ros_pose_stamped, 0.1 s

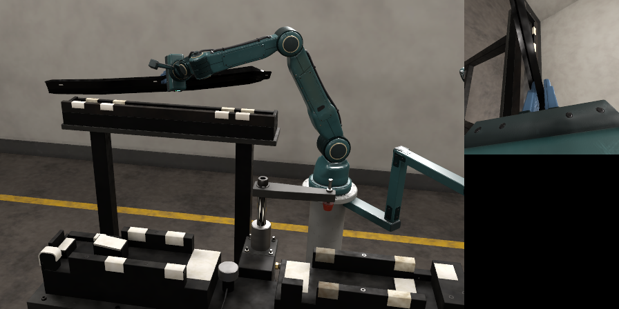R 356 -436 165, -8 -91 -40, -16 -39 91, 11. Camera 1132 1075 622, -52 -75 -40, -82 57 1
pose: {position: {x: 0.3556, y: -0.4361, z: 0.1655}, orientation: {x: 0.833, y: -0.088, z: 0.012, w: 0.547}}
gripper: {position: 0.0108}

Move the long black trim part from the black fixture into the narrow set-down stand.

pose: {position: {x: 0.3235, y: -0.4822, z: 0.1496}, orientation: {x: 0.823, y: -0.152, z: -0.029, w: 0.546}}
gripper: {position: 0.0003}
